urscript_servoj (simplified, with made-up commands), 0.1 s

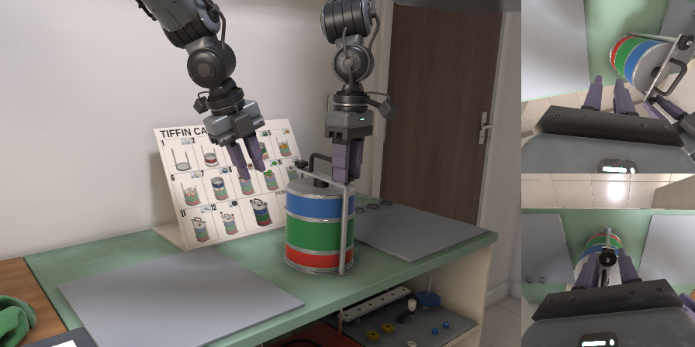R joints 94 -12 -126 116 -55 -12 -158, 223 34 212, 0 0 -100, -19 98 0, 36. L joints 85 59 -120 123 -44 -6 -43, 323 190 223, -5 -37 -93, -13 -92 37, 24. Torso joints 677. Base. Camera -370 693 414, 78 -59 -23, -60 -80 1
right: servoj([1.6326, -0.2106, -2.1937, 2.0272, -0.9615, -0.2112, -2.7554])
right: rq_move(158)
left: servoj([1.4750, 1.0327, -2.0972, 2.1480, -0.7688, -0.1071, -0.7502])
left: rq_move(191)
set_torso([0.677])
set_base([0.000, 0.000, 0.0000])

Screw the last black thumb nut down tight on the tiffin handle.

right: servoj([1.6285, -0.2162, -2.1993, 2.0216, -0.9577, -0.2136, -2.7725])
set_base([0.000, 0.000, 0.0001])
